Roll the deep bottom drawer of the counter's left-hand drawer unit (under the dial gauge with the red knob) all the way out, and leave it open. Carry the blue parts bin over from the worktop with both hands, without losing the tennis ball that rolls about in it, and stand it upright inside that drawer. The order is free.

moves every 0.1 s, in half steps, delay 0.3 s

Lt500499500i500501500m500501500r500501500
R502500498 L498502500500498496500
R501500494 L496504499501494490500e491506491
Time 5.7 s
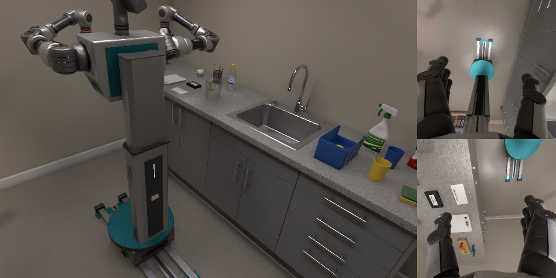C531 R435609707500600500427500432126t500425645i523574647m500574647r477574647e509587693 L324620670500600500573500568126t500576645i523426647m500426647r477426647e289585598

R503500490 L489508493499484478500t500499500i500501500m500501500r500501500e477508475
R504500483 L482514488500476466500t500494502i500503501m500503501r500503501e467516466
R505498475 L476520485498466452500t500497500i500503500m500503500r500503500e462548452
R508498469 L471526481496456438500t500495500i500505500m500505500r500505500e461576444
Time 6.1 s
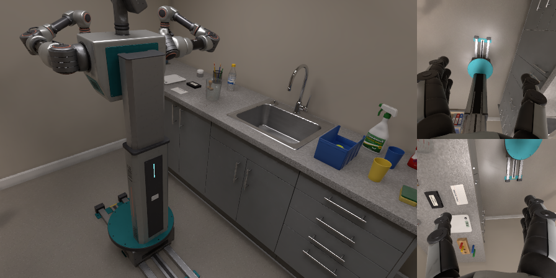C531 R436609706500600500427500432126t500425645i523574647m500574647r477574647e510585692 L323621670508600500569494572126t500575645i523427647m500427647r477427647e286586596

R509500463 L467530480493450430500t500495499i500505499m500505499r500505499
R513500456 L465532478489448427500t500497499i500504499m500504499r500504499
R516500450 L465534478487446425500t500493500i500508500m500508500r500508500
R517498443 L465536478485448425500t500491500i500505500m500505500r500505500
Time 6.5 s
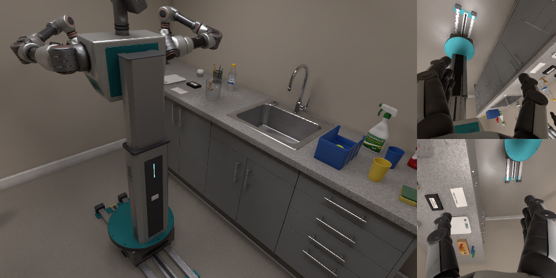C531 R438609700500600500427500432126t500425645i523574647m500574647r477574647e515578687 L318626666548587506536474590118t500569646i523433647m500433647r477433647e278600584

R519498439 L465536480481450426500t500491500i500509500m500509500r500509500
R519500441 L467536482479450426500t500492499i500505500m500505500r500505500
R517500445 L467536482478452424500t500494499i500509500m500509500r500509500
R516500448 L467536482476454422500t500494500i500506500m500506500r500506500
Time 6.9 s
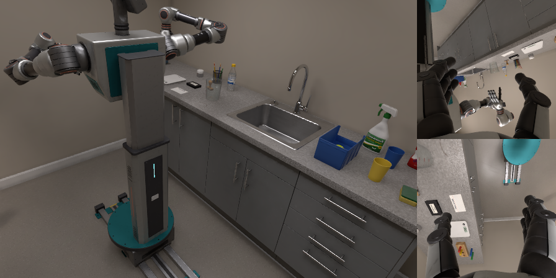C531 R441609688500600501427501432126t500425645i523574647m500574647r477574647e522567677 L311632662582552524484480597102t500560645i523440647m500440647r477440647e276622568

R514500454 L466536484474458423500t500494500i500510500m500510500r500510500
R511500462 L466536484474460421500t500493500i500506500m500506500r500506500
R510500470 L468538486474462421500t500493500i500509500m500509500r500509500
R507500477 L468538488476466418500t500493500i500506500m500506500r500506500
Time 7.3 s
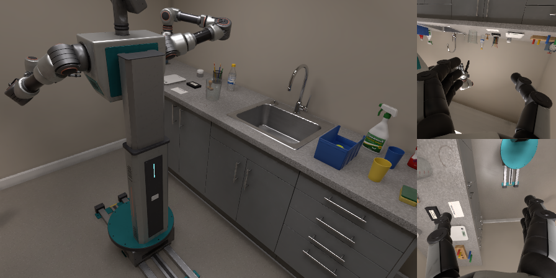C531 R444609676500600501427500432126t500425645i523574647m500574647r477574647e527561668 L304639659587510548451517585087t500554645i523449647m500449647r477449647e283641553

R506500483 L466536488477468416500t500492500i500510500m500510500r500510500
R505502489 L466536488477470414500t500492500i500505500m500505500r500505500
R501500494 L467538490477474414500t500492500i500509500m500509500r500509500
L467538490479476414500t500491500i500505500m500505500r500505500
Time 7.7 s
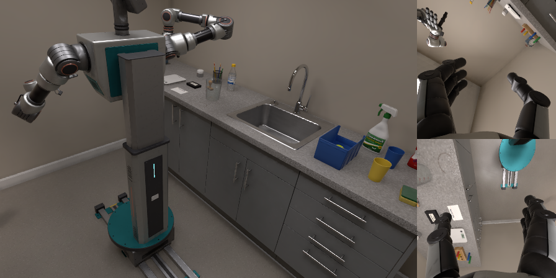C531 R446609671500600500427500432126t500425645i523574647m500574647r477574647e529560664 L296646657566474571456563564070t500546645i523458647m500458647r477458647e295657541

R500500500 L465536490483478411500t500489500i500505500m500505500r500505500
L463536491485480411500t500495500i500505500m500505500r500505500
L465536492489484411500t500495500i500505500m500505500r500505500
L465536492491484408500t500496499i500502500m500502500r500502500
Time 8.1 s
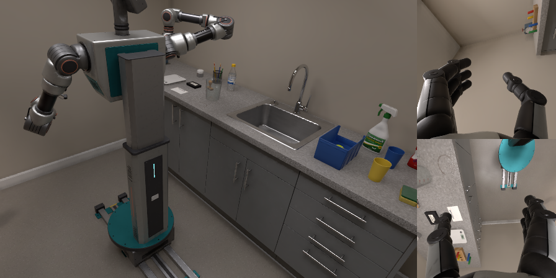C531 R446609670500600500427500432126t500425645i523574647m500574647r477574647e529559663 L287653655528456585496588546054t500537645i523465647m500465647r477465647e311668532

L463538493493486408500t500489498i500504499m500504499r500504499
L461538493495488408500t500498500i500502500m500502500r500502500
L459536493497490408500t500495499i500504499m500504499r500504499
L459536493498490407500t500503501i500500501m500500501r500500501
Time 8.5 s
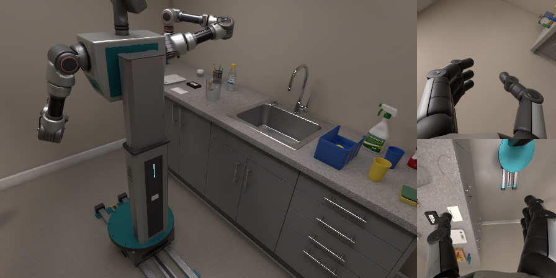C531 R446609670500600500427500432126t500425645i523574647m500574647r477574647e529559663 L277662653489458590550576541043t500531645i523470646m500470646r477470646e327674528

L459536491501492409500
L459536491503492409500
L459536491505494409500
L459538491504494407500
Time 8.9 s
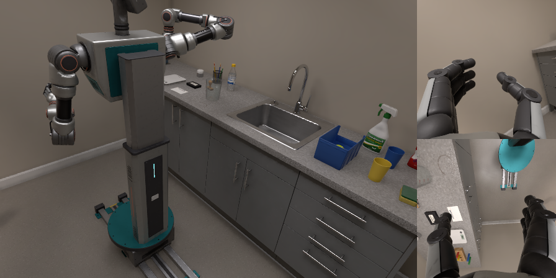C531 R446609670500600500427500432126t500425645i523574647m500574647r477574647e529559663 L268670651461478589585529544040t500529645i523471647m500471647r477471647e339677529

L458538489503494409500e522500544
L460536487503496409500e503496542
L460534485505496409500
L460534485503496409500
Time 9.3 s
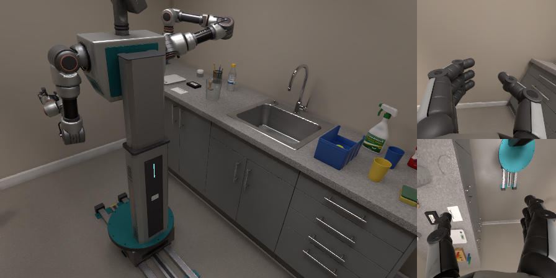C531 R446609670500600500427500432126t500425645i523574647m500574647r477574647e529559663 L258679649452506587582467547042t500531645i523471647m500471647r477471647e346678537

L462534483499498411500
L465532480497498414500
L471526481496498422500
L478520483496498436500e443484515
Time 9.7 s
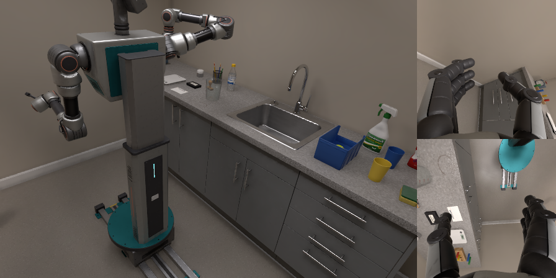C531 R446609670500600500427500432126t500425645i523574647m500574647r477574647e529559663 L250688645464534587541422547042t500531645i523471647m500471647r477471647e340676545

L484512486496498454500
L491506491498500470500
L495502495498500484500
L498502498
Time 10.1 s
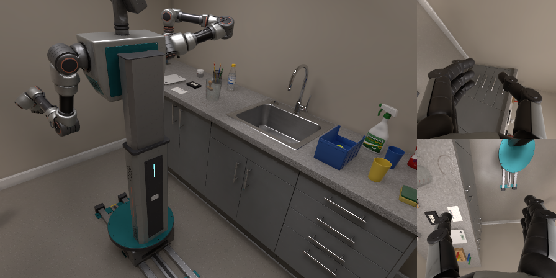C531 R446609670500600500427500432126t500425645i523574647m500574647r477574647e529559663 L245693642483548586498413549042t500531645i523471647m500471647r477471647e329673549

hold
L500500500
hold
B501500497
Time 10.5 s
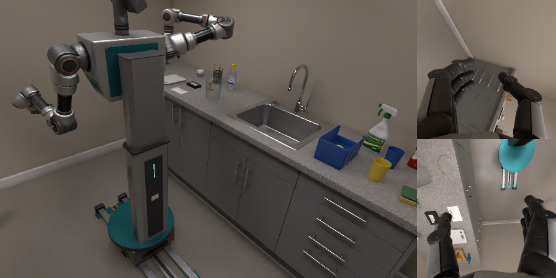C531 R446609670500600500427500432126t500425645i523574647m500574647r477574647e529559663 L245693641486550586492413549042t500531645i523471647m500471647r477471647e327672550

B505500490
B510500481
B515500471
B519501461
B524501453
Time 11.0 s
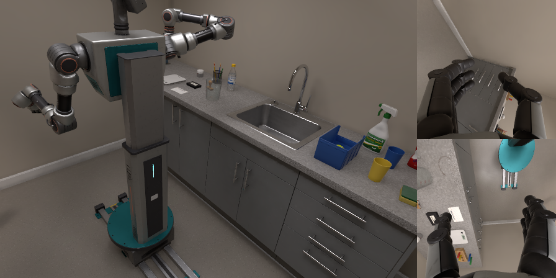C531 R448609670500600500425500434126t500425645i523574647m500574647r477574647e530559661 L246693647489550586494413549042t500531645i523471647m500471647r477471647e326672554

B529502445
B532505438
B535506432
B538508428
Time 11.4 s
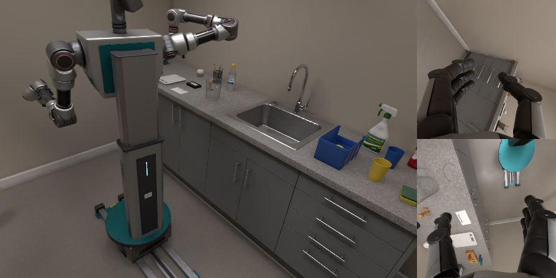C531 R456609671500600500416500445126t500425645i523574647m500574647r477574647e536559651 L252693677501550587501413550042t500531645i523471647m500471647r477471647e318672574

B540511424
B541514422
B541517420
B540519420
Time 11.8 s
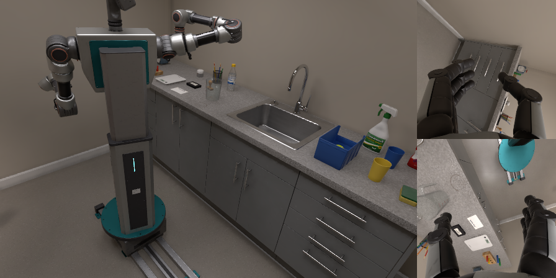C531 R464609671500600500407500464126t500425645i523574647m500574647r477574647e538559633 L267693720520550584511413549042t500531645i523471647m500471647r477471647e309672605

B538521421
B535522424
B532523427
B528523432
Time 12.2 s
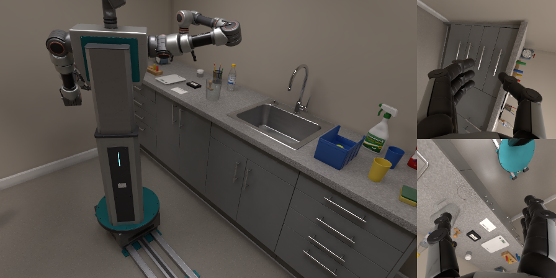C531 R470609666500600500401500488126t500425645i523574647m500574647r477574647e533559611 L290693761539550577523413545042t500531645i523471647m500471647r477471647e303672639

B524522438
B520521445
B516518452
B513515461
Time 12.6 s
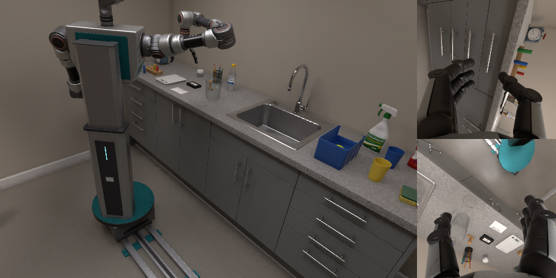C531 R471609657500600500400500509126t500425645i523574647m500574647r477574647e521559591 L315693788555550567532413539042t500531645i523471647m500471647r477471647e302672666

B509512470
B505507479
B501501489
hold
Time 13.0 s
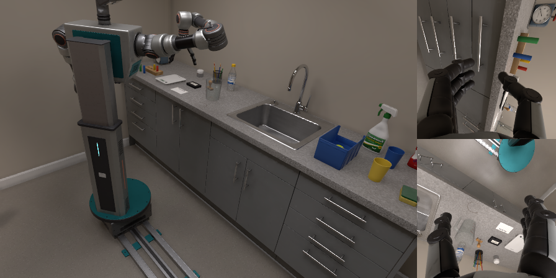C531 R470609651500600500402500521126t500425645i523574647m500574647r477574647e511559579 L331693801563550560536413535042t500531645i523471647m500471647r477471647e303672681

hold
hold
hold
hold
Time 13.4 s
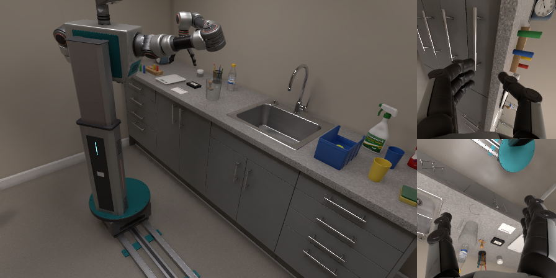C531 R470609649500600500403500523126t500425645i523574647m500574647r477574647e510559577 L335693801564550559537413534042t500531645i523471647m500471647r477471647e304672682

hold
hold
hold
R500504500 L500504500
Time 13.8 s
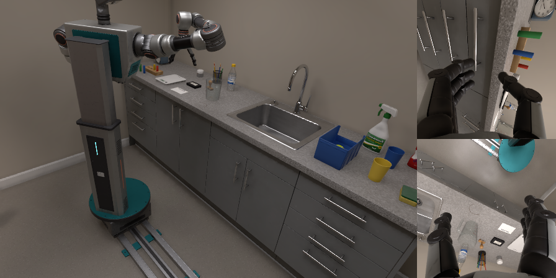C531 R470609649500600500403500523126t500425645i523574647m500574647r477574647e510559577 L334693801564550559537413534042t500531645i523471647m500471647r477471647e304672682

R498510500e500510500 L500510500e500510500
R500516500e500518500 L500516500e500518500
R500522500e500524500 L500522500e500524500
R500528500e500528500 L500528500e500528500
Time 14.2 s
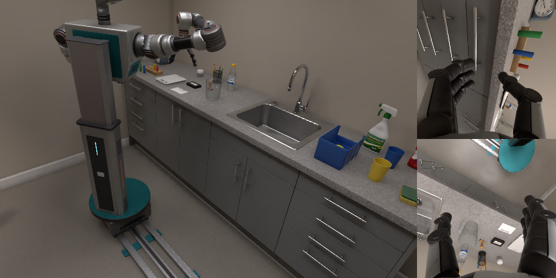C531 R470610649500600500403500523126t500425645i523574647m500574647r477574647e510560577 L334694801564550559537413534042t500531645i523471647m500471647r477471647e304673682

R500534500e500536500 L500534500e500536500
R500540500e500540500 L500540500e500540500
R500544500e500540500 L500546500e500542500
R500550500e500540498 L500552500e500542500
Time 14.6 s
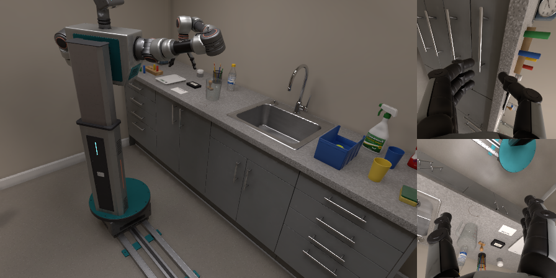C531 R470616649500600500403500523126t500425645i523574647m500574647r477574647e510566577 L334700801564550559537413534042t500531645i523471647m500471647r477471647e304679682

R500548500e500542500 L500548500e500542500
R500544500e500542500 L500542500e500542500
R500544500e500542500 L500542500e500542500
R500542500e500542500 L500542500e500542500
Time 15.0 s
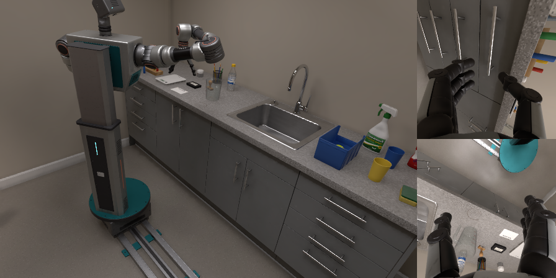C531 R470627649500600500403500523126t500425645i523574647m500574647r477574647e510575577 L334711801564550559537413534042t500531645i523471647m500471647r477471647e304688682

R500540500e500542500 L500542500e500542500
R500540500e500542500 L500542500e500542500
R500540500e500542500 L500540500e500542500
R500540500e500542500 L500540500e500542500
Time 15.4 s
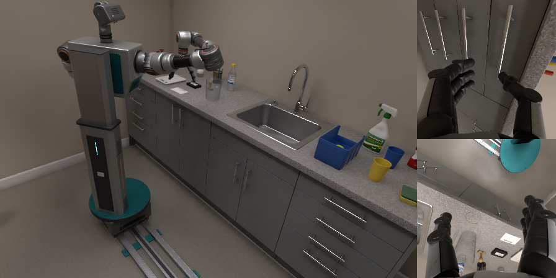C531 R470636649500600500403500523126t500425645i523574647m500574647r477574647e510585577 L334720801564550559537413534042t500531645i523471647m500471647r477471647e304698682

R500544500e500542500 L500542500e500542500
R500542500e500542500 L500542500e500542500
R500542500e500542500 L500542500e500542500
R500542500e500542500 L500542500e500542500
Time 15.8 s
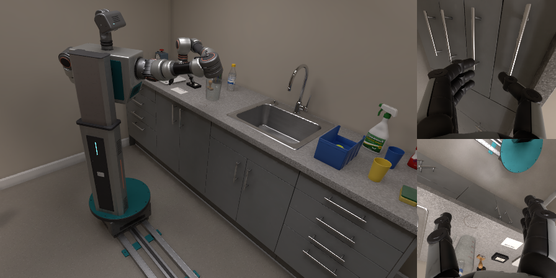C531 R470645649500600500403500523126t500425645i523574647m500574647r477574647e510594577 L334729801564550559537413534042t500531645i523471647m500471647r477471647e304707682

R500540500e500542500 L500540500e500542500
R500542500e500542500 L500542500e500542500
R500542500e500542500 L500542500e500542500
R500540500e500542500 L500540500e500542500
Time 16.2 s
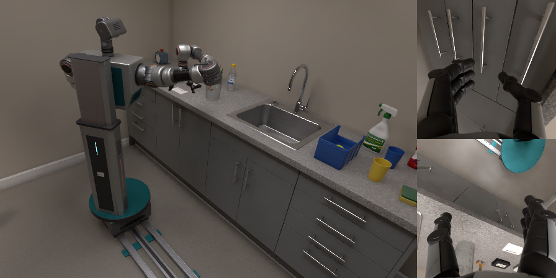C531 R470655649500600500403500523126t500425645i523574647m500574647r477574647e510603577 L334738801564550559537413534042t500531645i523471647m500471647r477471647e304716682

R500542500e500542500 L500542500e500542500
R500542500e500542500 L500542500e500542500
R500544500e500542500 L500544500e500542500
R500542500e500542500 L500542500e500542500
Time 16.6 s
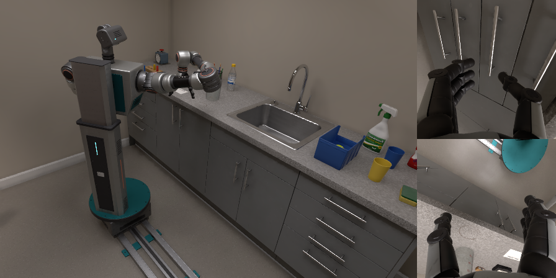C531 R470664649500600500403500523126t500425645i523574647m500574647r477574647e510612577 L334748801564550559537413534042t500531645i523471647m500471647r477471647e304725682

R500542500e500542500 L500542500e500542500
R500540500e500540500 L500540500e500542500
R500542500e500540500 L500542500e500542500
R500542500e500542500 L500542500e500542500
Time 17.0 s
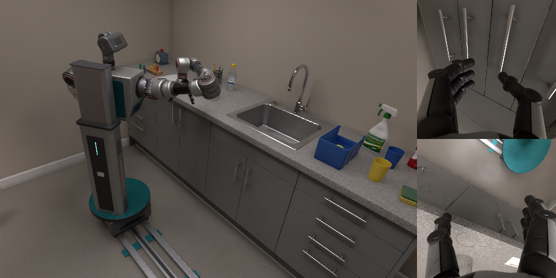C531 R470673649500600500403500523126t500425645i523574647m500574647r477574647e510622577 L334757801564550559537413534042t500531645i523471647m500471647r477471647e304734682

R500542500e500542500 L500542500e500542500
R500542500e500542500 L500542500e500542500
R500540500e500542500 L500540500e500542500
R500542500e500542500 L500542500e500542500
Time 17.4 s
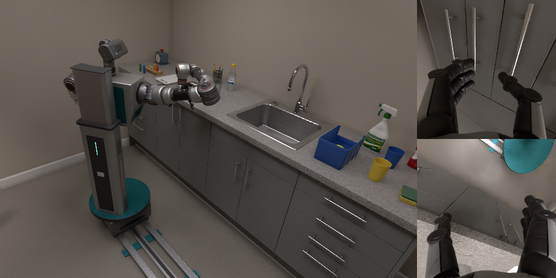C531 R470682649500600500403500523126t500425645i523574647m500574647r477574647e510631577 L334766801564550559537413534042t500531645i523471647m500471647r477471647e304744682

R500540500e500542500 L500540500e500542500
R500542500e500542500 L500542500e500542500
R500540500e500542500 L500540500e500542500
R500542500e500542500 L500542500e500542500
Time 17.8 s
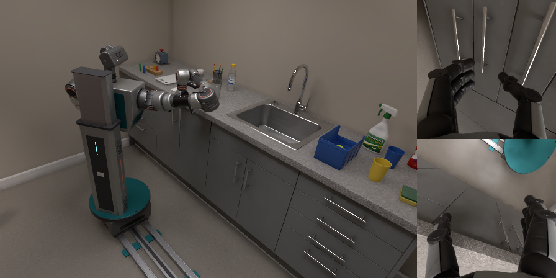C531 R470691649500600500403500523126t500425645i523574647m500574647r477574647e510640577 L334775801564550559537413534042t500531645i523471647m500471647r477471647e304753682

R500542500e500542500 L500542500e500542500
R500542500e500542500 L500542500e500542500
R500536500e500542500 L500538500e500542500
R500530500e500542502 L500532500e500542502
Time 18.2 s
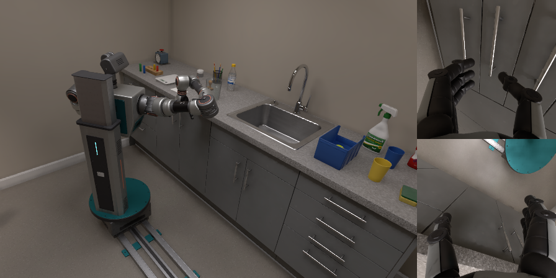C531 R470701649500600500403500523126t500425645i523574647m500574647r477574647e510649577 L334784801564550559537413534042t500531645i523471647m500471647r477471647e304762682

R500526500e500534502 L500524500e500534502
R500520500e500522500 L500518500e500520500
R500512500e500512500 L500512500e500510500
hold
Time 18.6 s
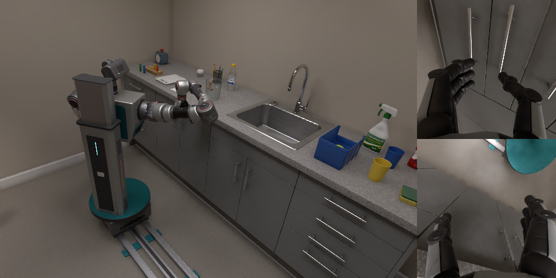C531 R470708649500600500403500523126t500425645i523574647m500574647r477574647e510658577 L334791801564550559537413534042t500531645i523471647m500471647r477471647e304771682

hold
hold
hold
R500506500 L500506500
R500518500e500516500 L500518500e500516500
